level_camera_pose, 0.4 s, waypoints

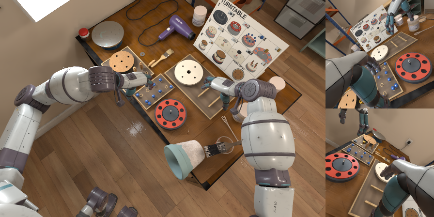R 238 792 345, 1 100 0, -61 0 80, 119, tips 21 -14 151, 30 130 153, 6 130 154. L -118 774 363, -1 100 -1, -77 -1 -64, 84, tips 22 -6 154, 33 -111 155, 9 -109 154. Base. Camera 1695, -1 94 34, 100 1 0
R560698336501600500439500580119t500500500i500500500m500500500 L470694341499600499423499436084t500500500i500500500m500500500 B500500500

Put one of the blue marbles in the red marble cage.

R560698336501600500440500580119t501500500 L480704348500600500414500449058t500485500i500517500m500512500
